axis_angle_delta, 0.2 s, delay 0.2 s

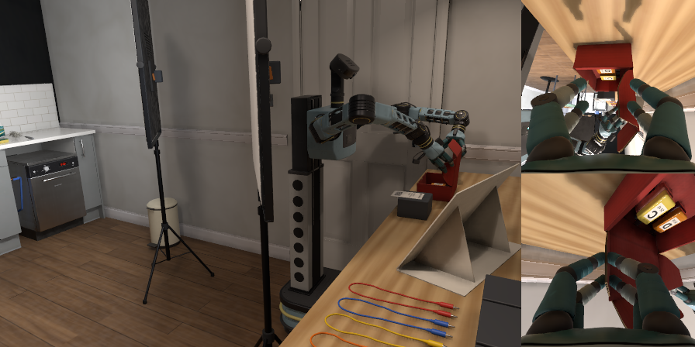R 547 -43 976, 55 40 -74, -56 83 3, 0, tips 19 -8 130, 19 5 130, -19 6 129, -19 -6 129. L 531 241 966, -11 -70 -70, 99 -13 -4, 57, tips 18 37 131, 19 -36 131, -19 -37 131, -19 37 131. Base. Camera 710 -1806 1392, -50 83 -25, 86 51 -4

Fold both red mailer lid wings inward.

right position: -0.4 0.7 0.1; rotation: -0.05 0.03 -1.00 12.8; thumb: 0.0 2.5 -1.5; index: 0.0 -3.5 -2.9; middle: 0.0 -3.2 -2.5; ring: 0.0 3.0 -2.1
left position: -1.2 -0.7 0.0; gripper: 5.7; thumb: 0.0 0.0 -0.1; index: 0.0 0.0 0.0; middle: 0.0 0.0 0.0; ring: 0.0 0.1 0.0
base: 0.0 0.0 0.0
